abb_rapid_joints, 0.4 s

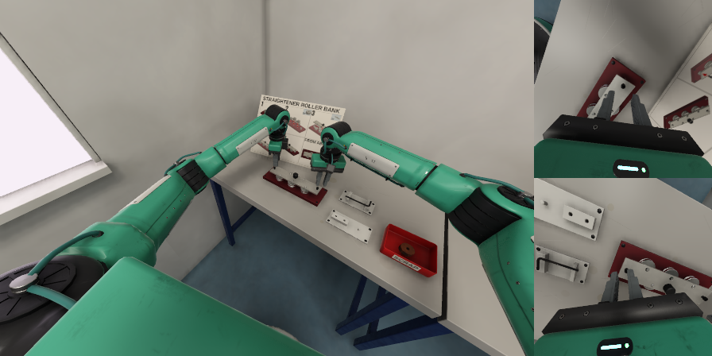R joints 84 9 -87 68 -96 90 -137, 677 18 89, -1 1 -100, -29 96 1, 17. L joints 66 25 -51 70 -123 104 131, 739 227 92, 5 -1 -100, 99 16 5, 32. Torso joints 643. Base. Camera 135 32 580, 68 27 -68, 37 -93 0
T_ROB_R: MoveAbsJ [83.9,9.0,-86.6,68.3,-96.2,89.7,-137.4], vmax, fine, tool0;
T_ROB_R: g_MoveTo 16.8;
T_ROB_L: MoveAbsJ [66.3,25.1,-51.0,70.0,-122.6,104.0,131.3], vmax, fine, tool0;
T_ROB_L: g_MoveTo 31.6;
Set_torso [643.3];
Set_base [0.0,0.0,0.0];

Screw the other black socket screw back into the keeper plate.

T_ROB_R: MoveAbsJ [84.0,7.4,-86.9,66.5,-96.4,89.1,-143.5], vmax, fine, tool0;
T_ROB_L: MoveAbsJ [66.6,24.0,-50.3,66.5,-123.3,105.9,140.3], vmax, fine, tool0;
Set_base [0.0,0.1,0.0];
